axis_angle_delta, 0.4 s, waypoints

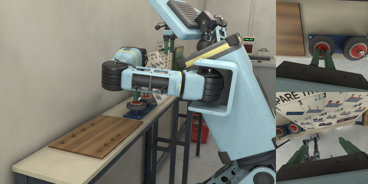R 365 -300 285, 0 0 -100, 0 -100 0, 110. L 424 34 80, 0 0 -100, -20 -98 0, 17. Base. Camera -41 1190 421, 36 -90 -24, -93 -38 2

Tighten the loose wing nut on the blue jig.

right position: 0.0 0.0 0.0
left position: 0.1 0.0 0.1; rotation: 0.00 -0.02 -1.00 5.2; gripper: 4.8
base: 0.0 0.0 0.0
